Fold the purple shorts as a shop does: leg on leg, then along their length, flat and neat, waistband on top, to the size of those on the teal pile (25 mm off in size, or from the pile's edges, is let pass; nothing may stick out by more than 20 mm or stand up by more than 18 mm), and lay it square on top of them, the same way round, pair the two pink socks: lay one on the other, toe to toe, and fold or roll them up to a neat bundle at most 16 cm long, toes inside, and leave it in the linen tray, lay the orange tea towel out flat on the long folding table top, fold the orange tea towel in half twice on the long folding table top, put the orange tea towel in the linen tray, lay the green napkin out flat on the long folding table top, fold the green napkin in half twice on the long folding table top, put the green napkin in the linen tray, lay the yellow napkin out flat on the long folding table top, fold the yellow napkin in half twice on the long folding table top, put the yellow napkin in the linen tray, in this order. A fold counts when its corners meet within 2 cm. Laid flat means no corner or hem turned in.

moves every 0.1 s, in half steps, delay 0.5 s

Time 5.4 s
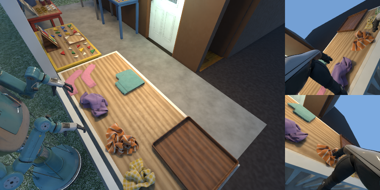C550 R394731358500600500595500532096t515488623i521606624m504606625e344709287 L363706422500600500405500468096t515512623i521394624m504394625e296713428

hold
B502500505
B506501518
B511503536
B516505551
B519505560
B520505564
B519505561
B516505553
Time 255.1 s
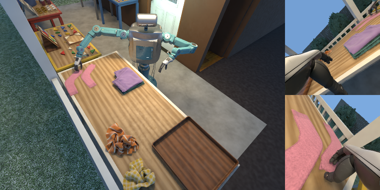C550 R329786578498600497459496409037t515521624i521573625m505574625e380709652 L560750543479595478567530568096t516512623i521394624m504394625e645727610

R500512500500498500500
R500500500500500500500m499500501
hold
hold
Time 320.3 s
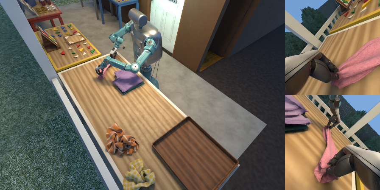C550 R421776620498600498423497436000t516536625i522550626m508550626e413755699 L393777553498600500600502503000t514467626i523452625m505451626e487743538

R499528502 L498530503
R503528500 L502532501
R508528499 L507528498
R512526497e504508501 L514526495
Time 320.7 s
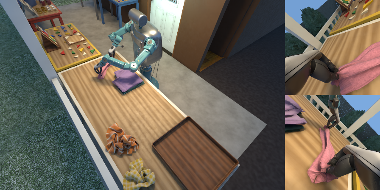C550 R418774622498600498423497436000t516536625i522550626m508550626e412754702 L390776554498600500600502503000t514467626i523452625m505451626e484742540

R512520497 L515520494
R511514496 L511514496
hold
R503502500 L501502498
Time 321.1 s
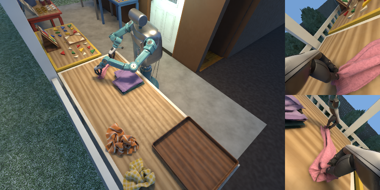C550 R418780622498600498423497436000t516536625i522550626m508550626e414756704 L390782555499600500600501503000t514467626i523452625m505451626e485745541

hold
hold
hold
Ri496477488
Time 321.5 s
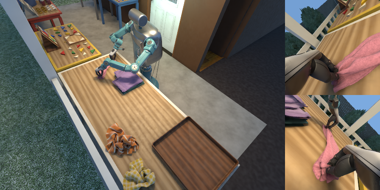C550 R421783621498600498423497436000t516536625i522550626m508550626e414757703 L392785554498600500600502503000t514467626i523452625m505451626e488746540

Rt502524489i497487494m497495496 Lt502484494i498504498m499500498
Rt500499498i499512502m497513500 Lt501503499i500485502m499483501
Rt499478500i501529501m498528501 Lt501519499i501468502m499473500
Rt500474500i502527500m498530500 Lt501524500i499473500m500477499
Ri501520498m498519499 Li498480498m500484498
Rt500491499 Lt500508499i499493498m500491499
Rt500498500 Lt500502500m500495500
Li500499500
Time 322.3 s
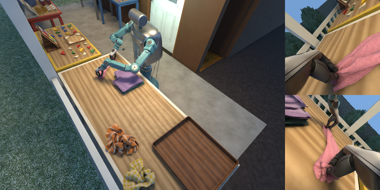C550 R421783621498600498423497436005t515537624i520556627m506557625e414757703 L392785553498600500600502503008t515466624i522444626m504441626e488746540

hold
hold
hold
hold
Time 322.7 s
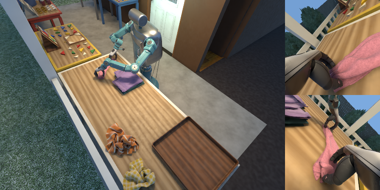C550 R421783621498600498423497436054t515512624i521581625m504582625e414757703 L392785553498600500600502503053t515488624i521419625m504420625e488746540

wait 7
R502494501 L503484500
R502486501 L504464498
R502478501 L506448495
R500476500 L509444492500500503500
R500478500 L511444486501500506500
R500482500 L515450476500500510500
R500484500 L520456467500500510500
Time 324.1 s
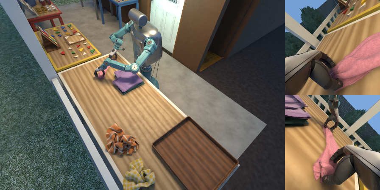C550 R421782621498600498423497436055t515512624i521582625m504582625e414757703 L393783553498600500600502503054t515488625i521419625m504419625e488745539

R501484498 L524458458500500510500
R500486500 L529462449500500510500
R498488499 L533466440500498510500e551484469
R497490498 L537472431500498510500
